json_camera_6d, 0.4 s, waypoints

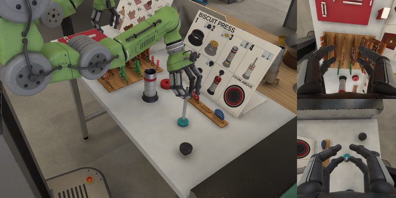R 141 -19 911, 32 92 21, -81 38 -45, 18, tips 19 -19 146, 18 15 146, -18 15 147, -18 -15 146. L -198 -339 1246, 0 76 65, 78 -41 47, 57, tips 19 37 147, 18 -36 146, -18 -36 147, -18 37 146. Base. Camera 735, 0 -76 -65
{"right": {"position": [0.141, -0.019, 0.911], "rotation": [0.491, 0.025, -0.871, -0.810, 0.380, -0.446], "gripper": 0.018, "thumb": [0.019, -0.019, 0.146], "index": [0.018, 0.015, 0.146], "middle": [-0.018, 0.015, 0.147], "ring": [-0.018, -0.015, 0.146]}, "left": {"position": [-0.198, -0.339, 1.246], "rotation": [-0.622, -0.506, 0.597, 0.783, -0.405, 0.472], "gripper": 0.057, "thumb": [0.019, 0.037, 0.147], "index": [0.018, -0.036, 0.146], "middle": [-0.018, -0.036, 0.147], "ring": [-0.018, 0.037, 0.146]}, "base": [0.000, 0.000, 0.000]}

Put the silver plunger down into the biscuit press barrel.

{"right": {"position": [0.141, -0.018, 0.911], "rotation": [0.492, 0.026, -0.870, -0.810, 0.380, -0.446], "gripper": 0.006, "thumb": [0.019, -0.013, 0.146], "index": [0.018, 0.008, 0.146], "middle": [-0.018, 0.013, 0.146], "ring": [-0.018, -0.013, 0.146]}, "left": {"position": [-0.198, -0.339, 1.246], "rotation": [-0.622, -0.506, 0.598, 0.783, -0.405, 0.472], "gripper": 0.057, "thumb": [0.018, 0.037, 0.146], "index": [0.018, -0.037, 0.146], "middle": [-0.018, -0.036, 0.147], "ring": [-0.018, 0.037, 0.147]}, "base": [0.000, 0.000, 0.000]}
